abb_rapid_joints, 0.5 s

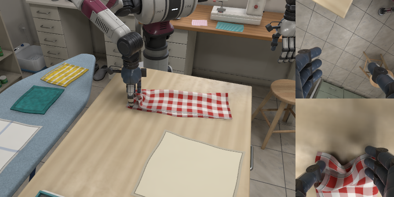R joints 150 50 23 103 116 60 58, 539 -382 19, -1 1 -100, -87 50 1, 70, tips 0 -44 145, 23 44 147, 0 43 147, -23 45 147. L joints 119 24 81 55 -77 -97 10, 706 215 153, 0 0 -100, -93 36 0, 83, tips 0 51 145, 23 -50 147, 0 -50 146, -23 -50 146. Torso joints 150. Camera 1321 -705 660, -71 35 -61, 45 89 0
T_ROB_R: MoveAbsJ [150.0,49.7,22.8,103.1,116.1,60.1,58.4], vmax, fine, tool0;
T_ROB_R: g_MoveTo 69.6;
T_ROB_R: Set_thumb [0.0,-44.2,145.1];
T_ROB_R: Set_index [23.0,43.7,146.7];
T_ROB_R: Set_middle [0.0,43.2,147.1];
T_ROB_R: Set_ring [-23.0,44.5,147.1];
T_ROB_L: MoveAbsJ [119.3,23.6,81.4,54.7,-76.6,-97.1,9.8], vmax, fine, tool0;
T_ROB_L: g_MoveTo 83.1;
T_ROB_L: Set_thumb [0.0,51.2,144.6];
T_ROB_L: Set_index [23.0,-49.6,146.7];
T_ROB_L: Set_middle [0.0,-49.6,146.5];
T_ROB_L: Set_ring [-23.0,-49.6,146.4];
Set_torso [150.1];

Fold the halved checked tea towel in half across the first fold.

T_ROB_R: MoveAbsJ [150.4,49.8,22.3,104.4,115.2,59.4,59.5], vmax, fine, tool0;
T_ROB_R: g_MoveTo 107.3;
T_ROB_R: Set_thumb [0.0,-62.1,144.1];
T_ROB_R: Set_index [23.0,57.8,146.5];
T_ROB_R: Set_middle [0.0,60.6,145.8];
T_ROB_R: Set_ring [-23.0,57.8,146.1];
T_ROB_L: MoveAbsJ [119.3,23.5,81.4,54.7,-76.6,-97.1,9.8], vmax, fine, tool0;
T_ROB_L: g_MoveTo 82.8;
T_ROB_L: Set_thumb [0.0,50.8,144.6];
T_ROB_L: Set_middle [0.0,-49.7,146.5];
